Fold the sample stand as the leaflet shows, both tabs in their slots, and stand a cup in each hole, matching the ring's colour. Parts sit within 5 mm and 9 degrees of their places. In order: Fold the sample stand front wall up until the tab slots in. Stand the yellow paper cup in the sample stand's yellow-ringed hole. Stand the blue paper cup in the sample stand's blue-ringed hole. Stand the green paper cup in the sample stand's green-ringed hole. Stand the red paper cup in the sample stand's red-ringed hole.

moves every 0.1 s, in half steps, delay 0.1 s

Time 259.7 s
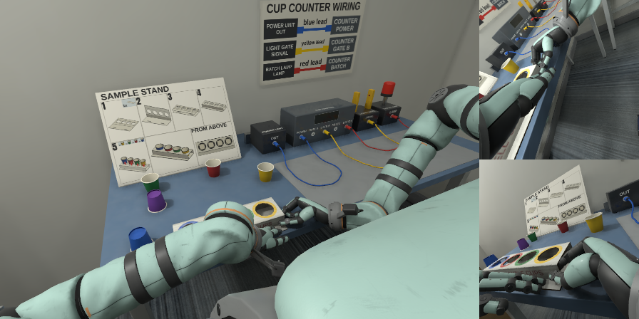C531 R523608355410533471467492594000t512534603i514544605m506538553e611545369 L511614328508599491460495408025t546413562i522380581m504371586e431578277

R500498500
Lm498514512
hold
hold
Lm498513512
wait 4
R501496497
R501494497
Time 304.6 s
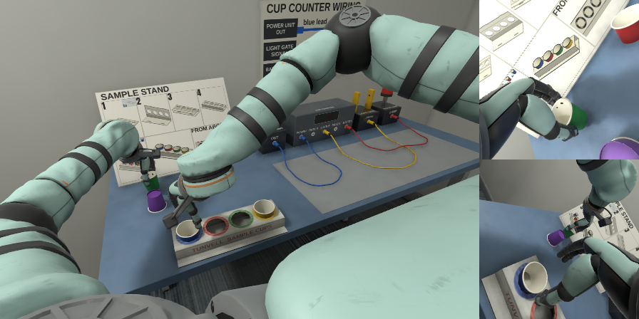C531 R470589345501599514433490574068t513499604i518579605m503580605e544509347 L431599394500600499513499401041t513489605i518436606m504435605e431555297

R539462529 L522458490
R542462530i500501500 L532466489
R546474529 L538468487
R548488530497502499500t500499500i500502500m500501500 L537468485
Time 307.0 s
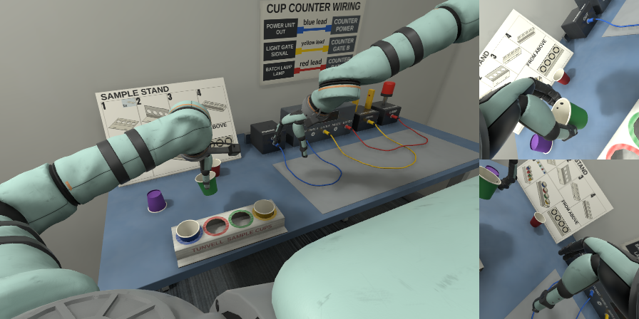C531 R532573388499600505437496578081t512492604i518587605m503586606e614497361 L480585367499600500513500401039t512488604i518437605m504437606e427549294

R551492531497502499500m500501500 L541496471
R550490530498502501500t500499500i500501500m500502500 L539498472
R550490530498502501500t500499500 L539506472
R549490532t500498500i500501500 L537512473
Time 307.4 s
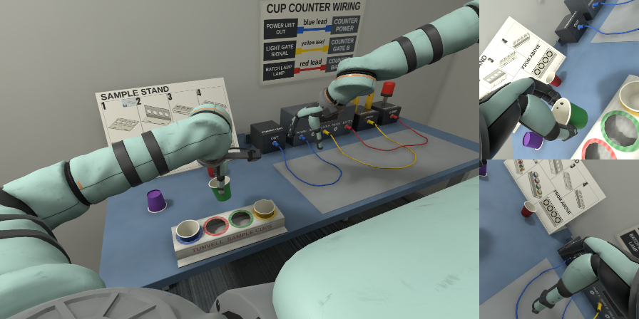C531 R544572395499600503439497579081t512491604i518588605m503588606e624498357 L488585361499600499513500401038t512488604i518437605m504437606e429549296

R549490532497502499500 L535516471
R546490531i500501500m500501500 L532516470t501497500i500501500
R538490525498502501500 L525512475
R527492516 L520506483
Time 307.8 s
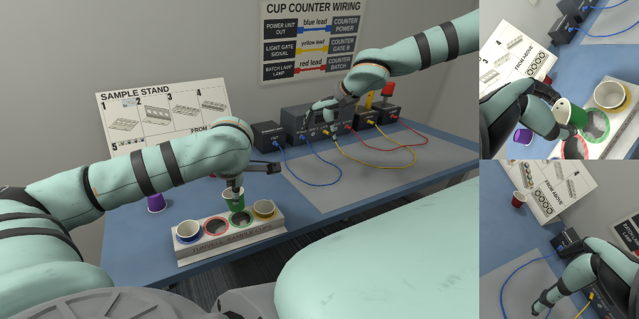C531 R554570402499600501439499579081t512489603i518588605m503589606e631499354 L496589355499600499513499401038t512488604i518437605m504437606e431552299

R513494506 L509502490
L503500495
hold
hold
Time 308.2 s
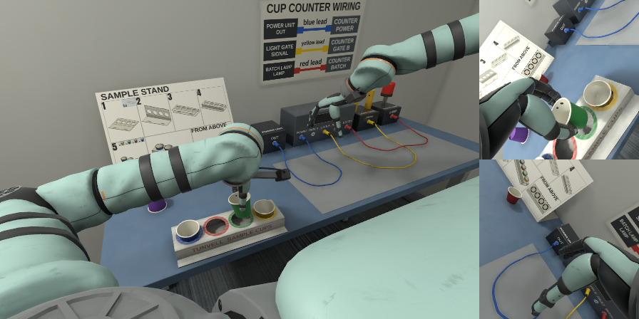C531 R558570405499600501440499580081t512489603i518589604m503589606e634500353 L499590353499600499513499401038t513488604i518437605m504437606e433553300

hold
hold
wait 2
R499496496 L497498497
R498496494
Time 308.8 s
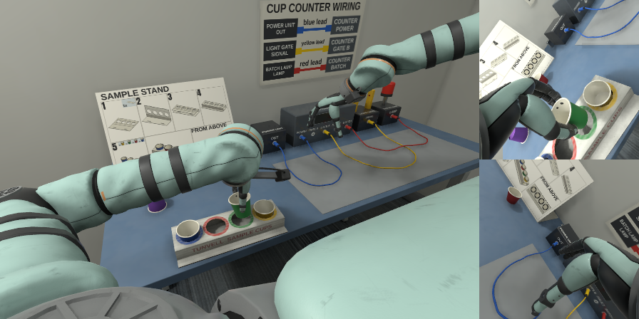C531 R558570405499600501440499580081t512489603i518589604m503589606e634500353 L499590353499600499513499401038t513488604i518437605m504437606e433553300

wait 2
R499498498
hold
L499498498501498504500
L501500497503498508500
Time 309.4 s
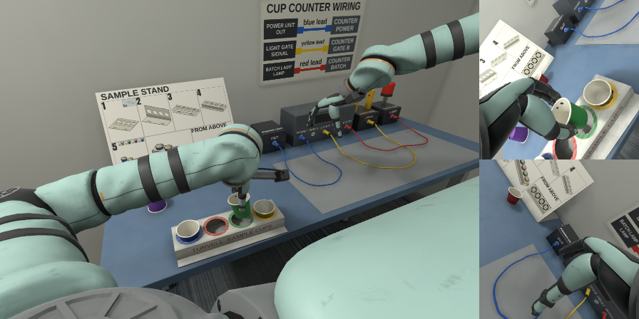C531 R558570405499600501440499580081t512489603i518589604m503589606e633500353 L499590353499600499513499401038t513488604i518437605m504437606e432553300

L503502497504498511500
L505504496504496513500
L503506497503496516500
L503506497503496516500
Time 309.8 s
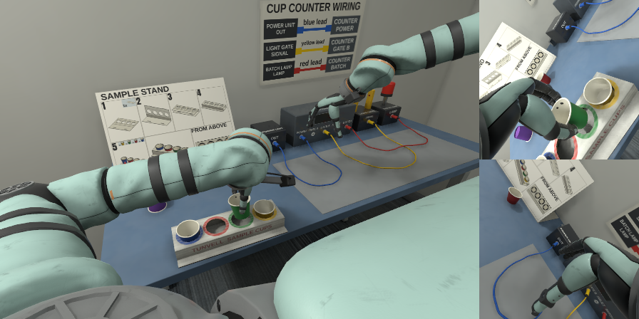C531 R558570405499600501440499580081t512489603i518589604m503589606e633500353 L499591353491600502516503401038t513488604i518437605m504437606e435552302

L503506497505496515500
L503506497504498513500
L503508497503498509500
L501510496
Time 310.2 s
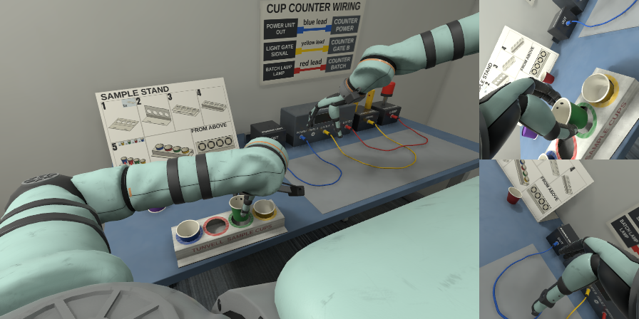C531 R558570405499600501440499580081t512489603i518589604m503589606e633500353 L499593353480598504517508402038t513488604i518437605m504437606e439552306

L499510496
L499512496
L499512498
L499512498
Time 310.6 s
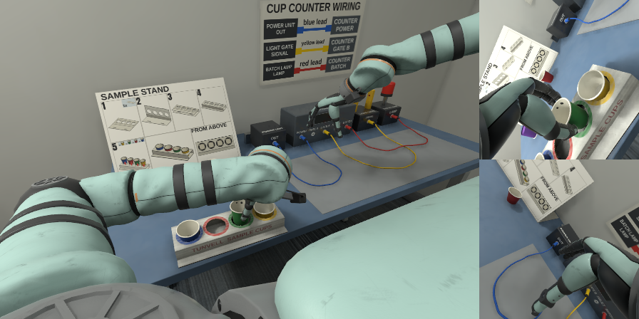C531 R558570405499600501440499580081t512489603i518589604m503589606e633500353 L499596353478598505518509402038t513488604i518437605m504437606e440554306

L499512496
L501512496
L499508498
L499504498
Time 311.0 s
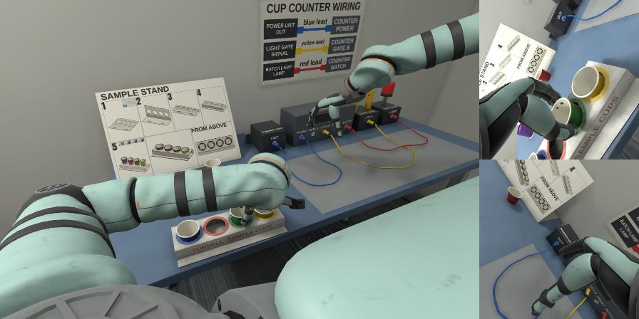C531 R558570405499600501440499580081t512489603i518589604m503589606e633500353 L499600353478598505518509402038t513488604i518437605m504437606e440556306

L499502498
hold
hold
hold
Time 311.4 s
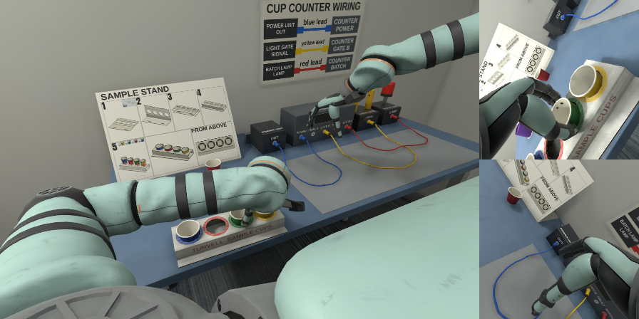C531 R558570405499600501440499580081t512489603i518589604m503589606e633500353 L499601353478598505518509402038t513488604i518437605m504437606e440557305

L501496497t500499500i500501500
L501494497t500499500i500501500m500501500
Lt500501500i500499500m500499500
L499494496t500502500i500498500m500498500
L499494496t500503500i500497500m500497500
Lt500503500i500497500m500496500
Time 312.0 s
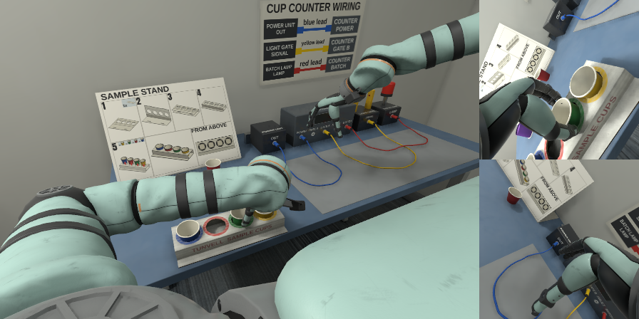C531 R558570405499600501440499580081t512489603i518589604m503589606e633500353 L499600353478598505518509402041t513489604i518436605m504436606e440557306

L501496497t500508500i500491500m500490500
Lt500510500i500488500m500488500
L499494498t500508500i500490500
L499492498t500504500
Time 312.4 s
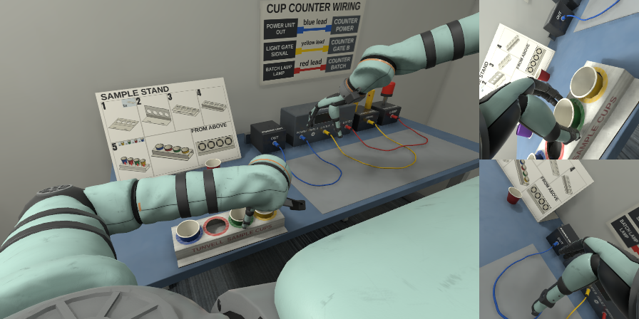C531 R558570405499600501440499580081t512489603i518589604m503589606e633500353 L499600353478598505518509402057t513496604i518427605m504426606e440557306

L499488498i500498500
L499482498
L501474497
L500468500
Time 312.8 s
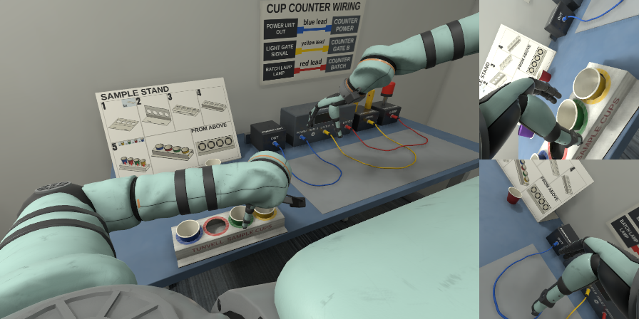C531 R558570405499600501440499580081t512489603i518589604m503589606e633500353 L499598353478597505518509402066t513500604i518422605m503422606e440555306

L494472508499500498500
L491476518499500496500
L485474530498502494500
L482472540497502492500
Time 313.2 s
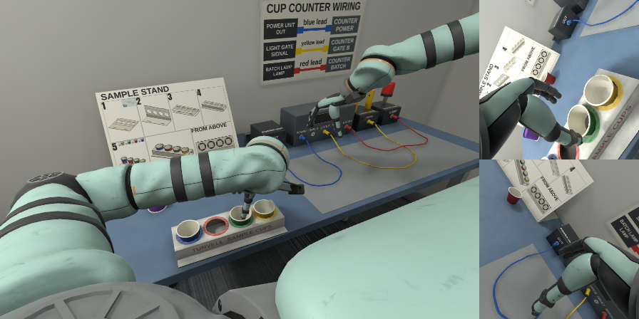C531 R558570405499600501440499580081t512489603i518589604m503589606e633500353 L499592356480598504518508402066t513500604i518422605m503422606e439552307

L480478547499502492500
L477486550500502494500
L475494551500502494500
L476498553500502494500
